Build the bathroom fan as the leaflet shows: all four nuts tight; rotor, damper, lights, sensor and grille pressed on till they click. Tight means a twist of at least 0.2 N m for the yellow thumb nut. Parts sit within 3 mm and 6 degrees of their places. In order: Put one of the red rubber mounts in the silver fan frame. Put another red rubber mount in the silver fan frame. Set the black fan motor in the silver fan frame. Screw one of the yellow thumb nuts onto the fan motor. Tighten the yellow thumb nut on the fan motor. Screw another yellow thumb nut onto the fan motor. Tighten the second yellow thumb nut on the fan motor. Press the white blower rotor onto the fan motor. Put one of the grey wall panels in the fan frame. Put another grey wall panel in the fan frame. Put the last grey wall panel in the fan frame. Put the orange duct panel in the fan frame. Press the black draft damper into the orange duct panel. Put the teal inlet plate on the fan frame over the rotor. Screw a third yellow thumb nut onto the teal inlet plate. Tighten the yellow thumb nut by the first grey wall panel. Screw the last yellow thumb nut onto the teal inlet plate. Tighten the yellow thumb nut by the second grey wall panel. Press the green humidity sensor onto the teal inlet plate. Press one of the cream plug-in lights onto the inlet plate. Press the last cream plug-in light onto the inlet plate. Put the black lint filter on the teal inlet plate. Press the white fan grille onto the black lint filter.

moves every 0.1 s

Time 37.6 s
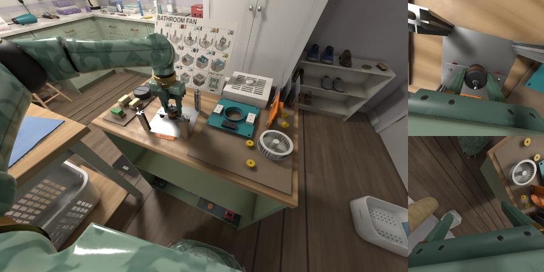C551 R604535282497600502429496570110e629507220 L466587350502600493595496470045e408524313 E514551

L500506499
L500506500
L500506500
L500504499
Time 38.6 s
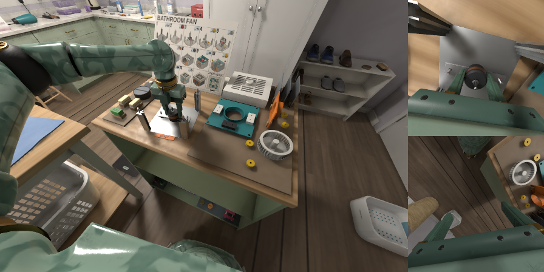C551 R604535282497600502429496570110e629508220 L466590350503600493595495470054e408526313 E514551

L500499499
hold
hold
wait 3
L499496500
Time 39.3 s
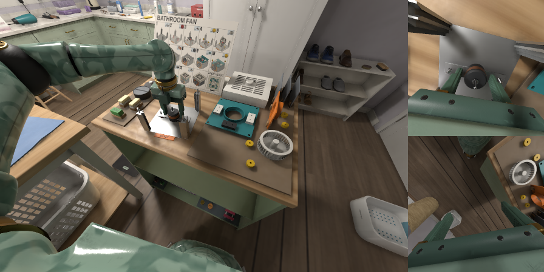C551 R604535282497600502429496570110e629507220 L466589350503600493595495470060e408526313 E514551

L499492499
L500485499
L501478499
L500470500
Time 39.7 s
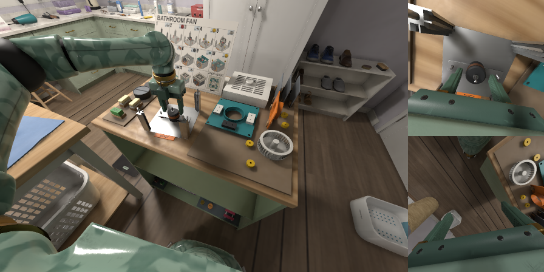C551 R604535282497600502429496570110e629507220 L466584350503600493595495470060e407523313 E514551

L500464500
L500460500
L501458499500500500503
L506460494
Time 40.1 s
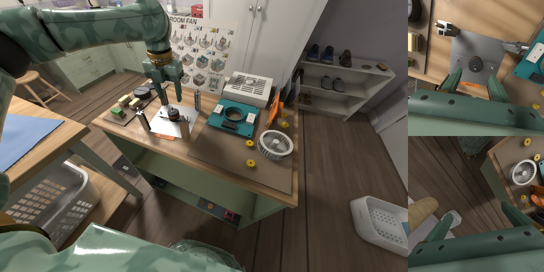C551 R604535282497600502429496570110e629507220 L466568350503600493595495470063e408515311 E514551

L514466487500500500494
L524479479
L531491475499500500497
L534498473
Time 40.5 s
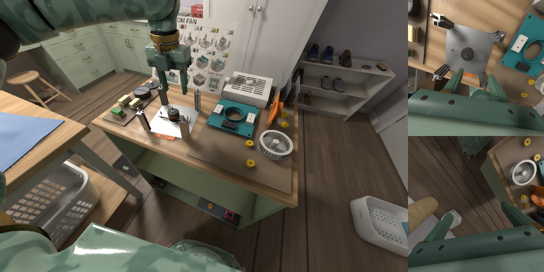C551 R604535282497600502429496570110e629507220 L475558342503600493595495470056e413507311 E514551

L535500472
L535500470500500500500
L534500470500500500497
L534501471500500500507
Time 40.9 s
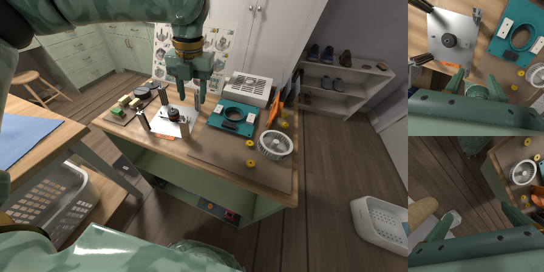C551 R604535282497600502429496570110e629507220 L488558332502600493595496470053e422503312 E514551

L533501472
L533501472
L534501472500500499496
L535500472
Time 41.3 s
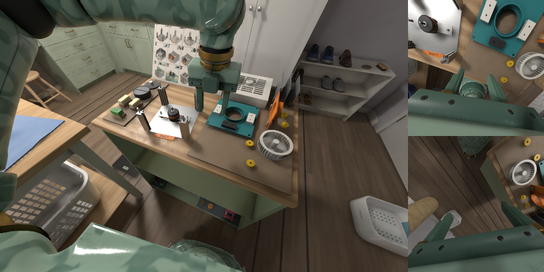C551 R604535282497600502429496570110e629507220 L504559318502600493595496471049e434500313 E514551

L536500473e533498499
L536500473
L534502473499500500497
L533503472
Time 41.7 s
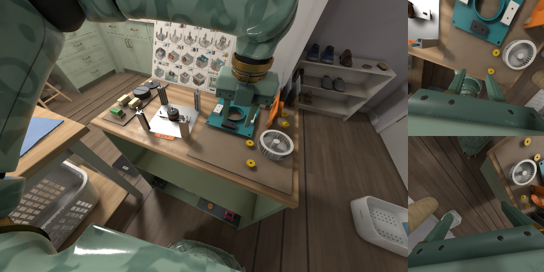C551 R604535282497600502429496570110e629507220 L519559307502600493595496471046e448498311 E514551

L532508473
L529517476
L523527480
L514533487
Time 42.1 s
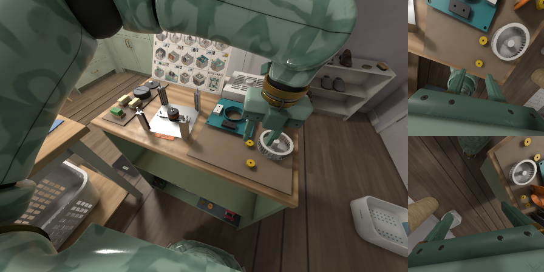C551 R604535282497600502429496570110e629507220 L531566297502600492596496471046e462500309 E514551

L507535493500500499503
L502531498
L499525500501500499496
L499517500
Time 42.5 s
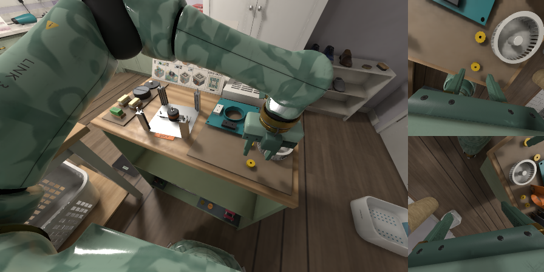C551 R604535282497600502429496570110e629507220 L533579295502600493596496471044e465507310 E514551

L499510500
L500504500
hold
hold
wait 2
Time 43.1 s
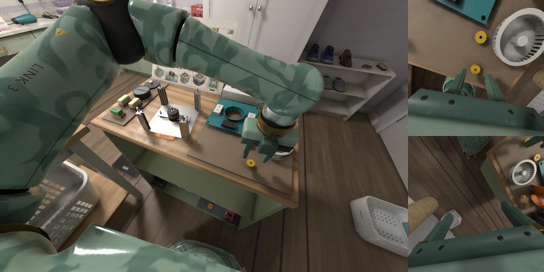C551 R604535282497600502429496570110e629507220 L533582295503600493595495471044e465509311 E514551

L499502500500497500503
L499504500500494500495
L499507499500491500500
L499509499500488500491
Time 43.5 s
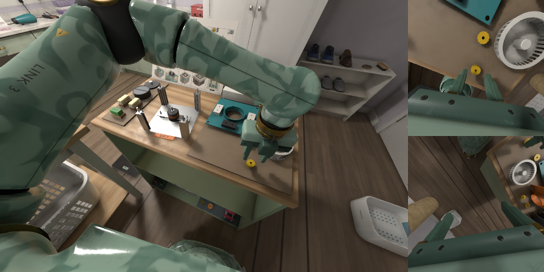C551 R604535282497600502429496570110e629507220 L533583295503600493597495476039e465509311 E514551

L499510500500486500500
L499510500500487500500
L499511499500491500500
L500512499500495500500
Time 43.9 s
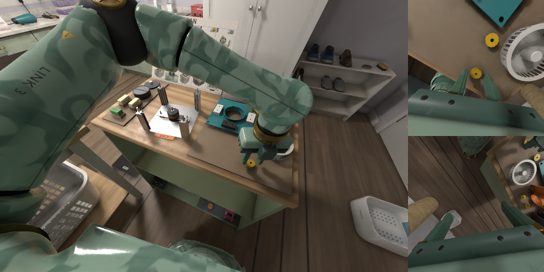C551 R604535282497600502429496570110e629507220 L534588295504600494600496495036e467510311 E514551

L500510500
L500507500
hold
hold
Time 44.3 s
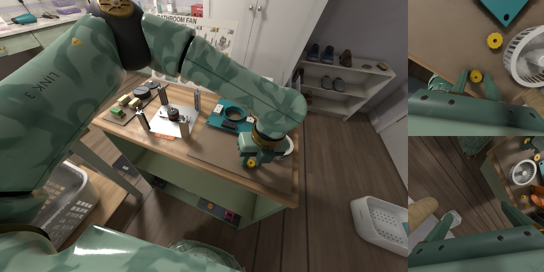C551 R604535282497600502429496570110e629507220 L534591295504600494600496498036e467512311 E514551

hold
L499499500500500500493
hold
L500500500500500500493
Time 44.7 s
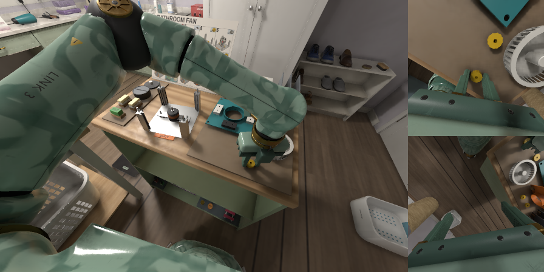C551 R604535282497600502429496570110e629507220 L534591295504600494600496497025e467512311 E514551

hold
L500499499500500500493
hold
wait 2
L499497500
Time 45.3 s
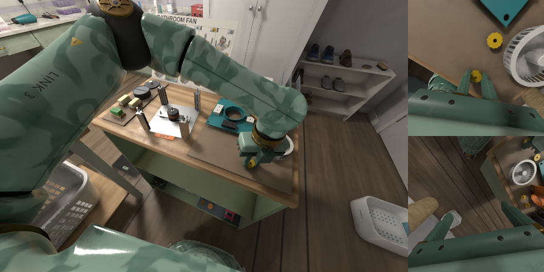C551 R604535282497600502429496570110e629507220 L534591295504600494600496497024e467511311 E514551

L499492500
L499485500
L499478500
L495470503
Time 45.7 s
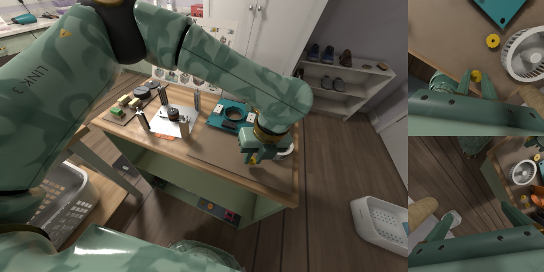C551 R604535282497600502429496570110e629507220 L534586295504600494600495497024e466508310 E514551

L490464506500499500500
L484462510500498500500
L478463513500497500500
L473465517499496500500
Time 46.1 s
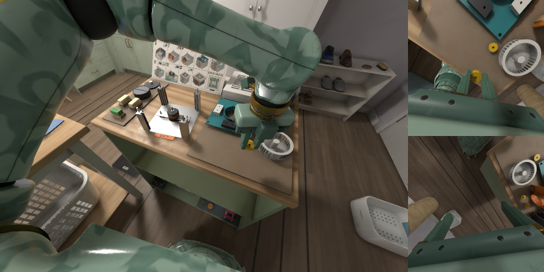C551 R604535282497600502429496570110e629507220 L529572299505600494600495499024e457499310 E514551

L470468519499496501500
L468472520500496501500
L467476521500496501500
L465481523500491501500
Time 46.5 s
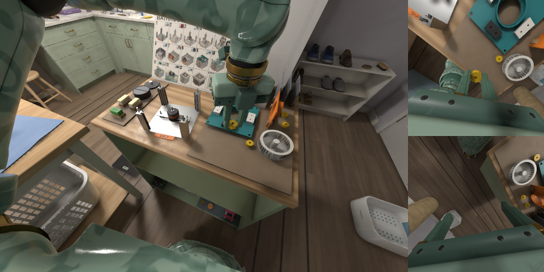C551 R604535282497600502429496570110e629507220 L515558308505600494600495506024e443493309 E514551

L464486525500486501500
L463492526500483500500
L461497527500483500500
L461499527500483501500
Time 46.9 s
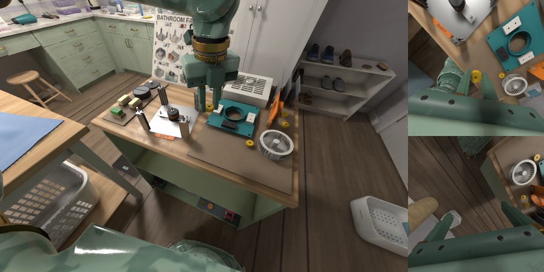C551 R604535282497600502429496570110e629507220 L502554317507600495597495525024e428491307 E514551

L462500527500483501500
L462500527501483501500e472507497
L461500527501483500500
L461500528500483500500
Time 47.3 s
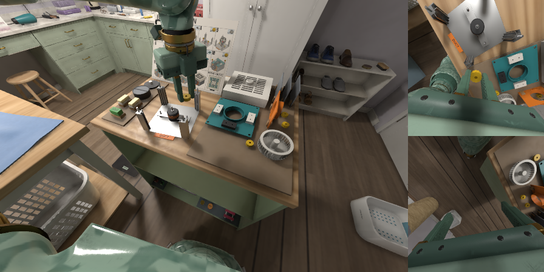C551 R604535282497600502429496570110e629507220 L487554329507600497588495548024e416494306 E514551

L462500528500483501500
L463500527500483501500
L463500527501483500500
L464502526501483500500
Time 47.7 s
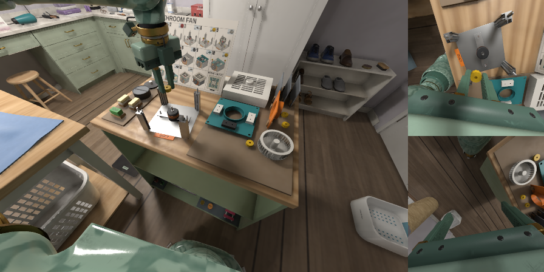C551 R604535281497600502429496570110e629507220 L472554342508600498573496568024e408496304 E514551

L467506524500483500500
L473515520500486501500
L477524516500489501500e489521505
L484532510501494500500
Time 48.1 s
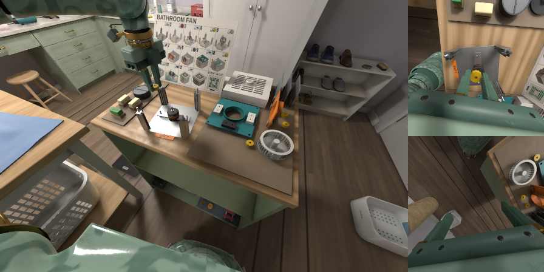C551 R604535282497600502429496570110e629507220 L458561353507600500554496584024e404502305 E514551

L491536504
L497532501
L500525500
L500517500500500500500
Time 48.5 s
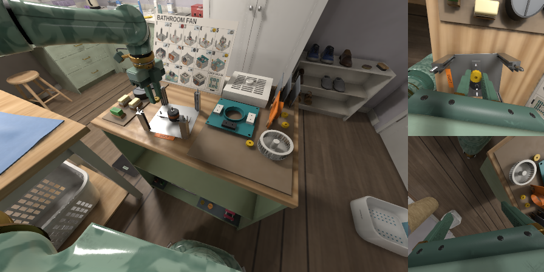C551 R604535282497600502429496570110e629507220 L456573355508600501553495585024e401509306 E514551

L500511500
hold
hold
hold
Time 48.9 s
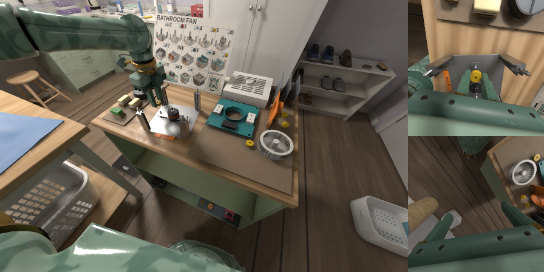C551 R604535282497600502429496570110e629507220 L456577355508600501553495585024e401511307 E514551

hold
L500502499
L500505500
L500507500
L500508500
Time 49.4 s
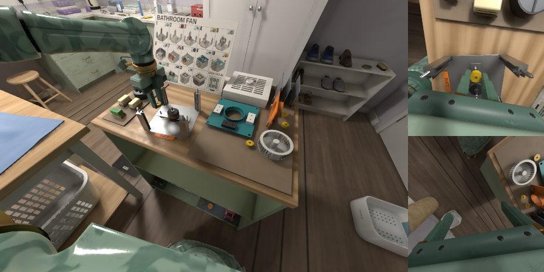C551 R604535282497600502429496570110e629507220 L456579355508600501553495585024e402512307 E514551

L500508499
L500508499
L501508499
L501508499
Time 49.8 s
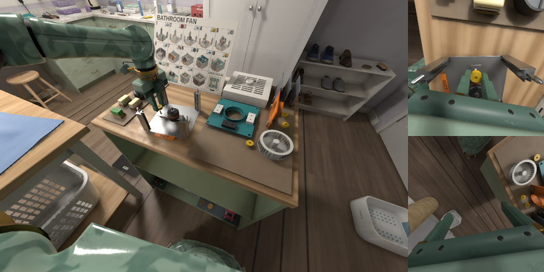C551 R604535282497600502429496570110e629507220 L457583355508600501553495585024e402513308 E514551

L500506499
L499505499
hold
hold
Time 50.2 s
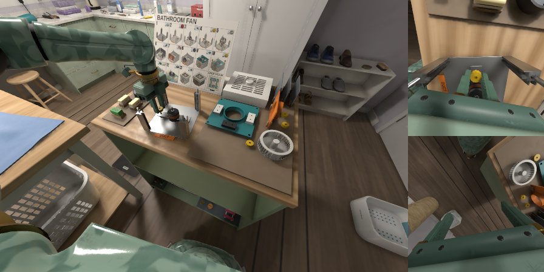C551 R604535282497600502429496570110e629507220 L456585355508600501553495585024e402514308 E514551

hold
L500502499500510500500
L500501500500521500500
L501501500500533500500
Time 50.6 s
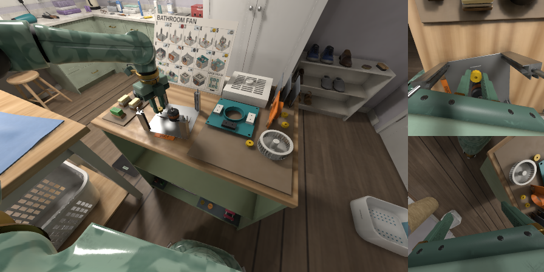C551 R604535282497600502429496570110e629507220 L456586354508600499569495572024e401516308 E514551

L500500500500542500500
L500500499500546500500
L500499499500547500500
L500499500500547500500
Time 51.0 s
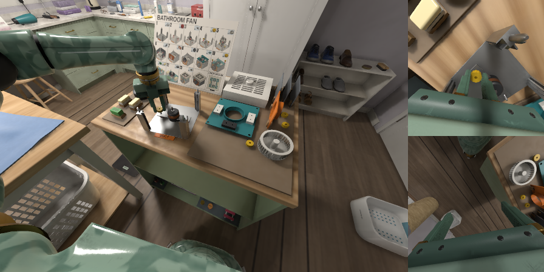C551 R604535282497600502429496570110e629507220 L453586353506600495599495514024e400520308 E514551

L500499500500548500500
L500500499500548500500
L500500499500547500500e499506500
L500500500500547500500
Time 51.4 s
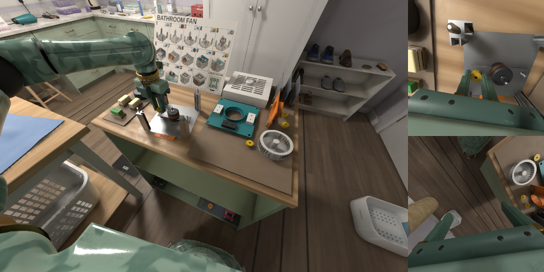C551 R604535282497600502429496570110e629508220 L451586353501600492584495447024e399524309 E514551

L500499500500547500500
L499500499500547500500
L499500499500548500500
L500500499501547500500
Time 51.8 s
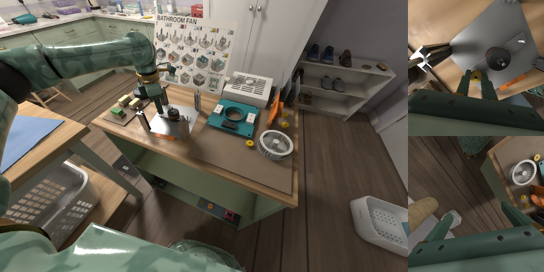C551 R604535282497600502429496570110e629507220 L449586356496600493530495405024e399528309 E514551

L500499500501547500500
L500499500500548501500
L500500500500548501500
L500500499500547500500
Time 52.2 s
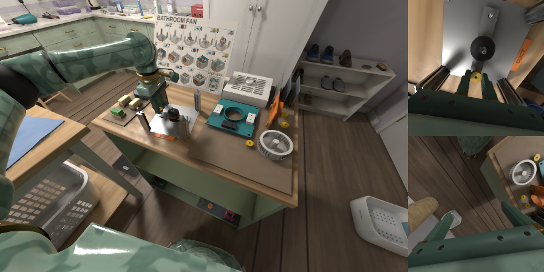C551 R604535282497600502429496570110e629507220 L449586359492600498462495408024e399532309 E514551

L499499499500547500500
L499499500500547500500
L500500500500547500500e500505500
L500500500500548500500
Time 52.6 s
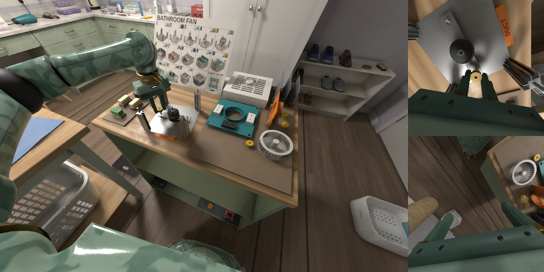C551 R604535282497600502429496570110e629507220 L450586361493600503412495453024e399535309 E514551

L500499499500548500500
L500499499500547500500
L500500500500548500500
L500500500500548500500
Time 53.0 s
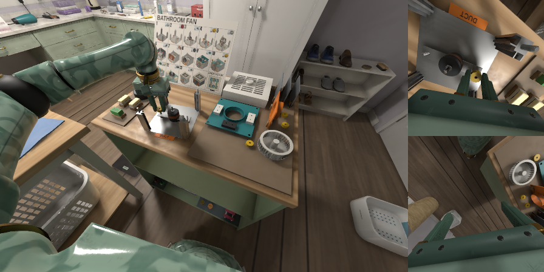C551 R604535282497600502429496570110e629507220 L453586361496600507401495513024e399538309 E514551

L500500499500547500500
L500499499500547499500
L500499500500546499500
L500500500500538500500
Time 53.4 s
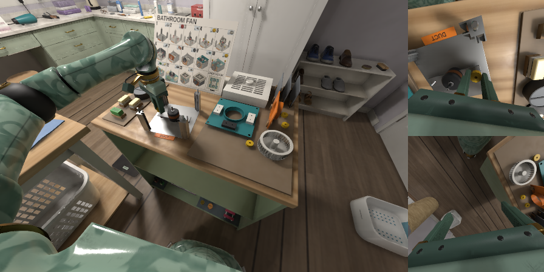C551 R604535282497600502429496570110e629507220 L456586360502600507437496578024e400542309 E514551

L500500500500528500500
L500500500500515500500
hold
hold
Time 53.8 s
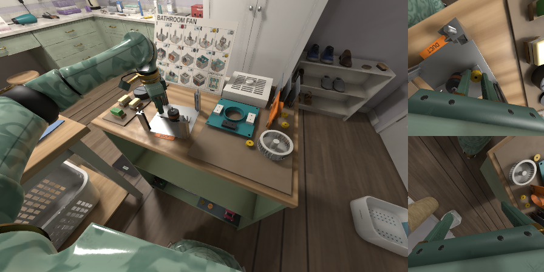C551 R604535282497600502429496570110e629507220 L456586359503600507453496588024e400544309 E514551

L500500500500500500514
L500499500500500500509
hold
hold
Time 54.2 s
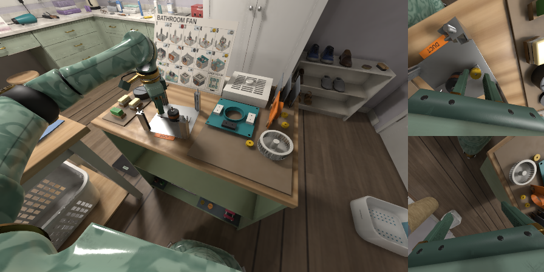C551 R604535282497600502429496570110e629507220 L456586359503600507453496588033e400544309 E514551

L499500499501498500500
L500500499501490500500
L500499499500479500500
L500499499500465500500
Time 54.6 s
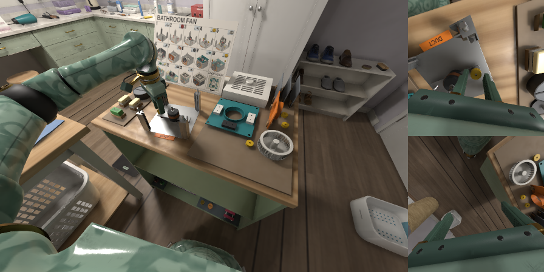C551 R604535282497600502429496570110e629507220 L456586360502600508440495580033e400543309 E514551

L500499500500454500500
L500499500500450500500
L500499500500449500500
L500499499500449500500
